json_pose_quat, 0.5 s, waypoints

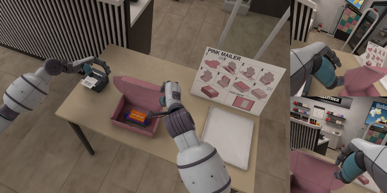R 783 -117 278, 36 36 -86, 90 9 42, 17, tips 21 39 153, 30 77 154, 6 75 154. L 832 225 200, 4 -85 -53, -100 -5 0, 33, tips 21 -32 153, 30 -84 155, 6 -85 154. Base. Camera 290 -219 993, 52 20 -83, 40 -92 3
{"right": {"position": [0.783, -0.117, 0.278], "rotation": [0.024, 0.621, 0.738, 0.263], "gripper": 0.017, "thumb": [0.021, 0.039, 0.153], "index": [0.030, 0.077, 0.154], "middle": [0.006, 0.075, 0.154]}, "left": {"position": [0.832, 0.225, 0.200], "rotation": [0.334, 0.635, -0.602, 0.352], "gripper": 0.033, "thumb": [0.021, -0.032, 0.153], "index": [0.030, -0.084, 0.155], "middle": [0.006, -0.085, 0.154]}, "base": [0.000, 0.000, 0.000]}

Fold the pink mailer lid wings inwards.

{"right": {"position": [0.830, -0.214, 0.226], "rotation": [-0.280, 0.609, 0.669, 0.322], "gripper": 0.032, "thumb": [0.021, 0.032, 0.153], "index": [0.030, 0.084, 0.154], "middle": [0.006, 0.083, 0.155]}, "left": {"position": [0.832, 0.226, 0.198], "rotation": [0.334, 0.635, -0.602, 0.351], "middle": [0.006, -0.084, 0.154]}}
